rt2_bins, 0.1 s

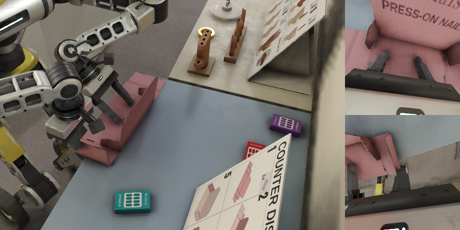R 426 -111 56, -7 -2 -100, 21 -98 0, 0. L 414 72 17, 69 15 -71, 21 -98 0, 66. Base. Camera 922 -432 753, -38 57 -73, 81 58 3

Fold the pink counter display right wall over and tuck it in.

0 127 132 131 128 128 128 254 128 128 128 128 128 128 102 128 128 128
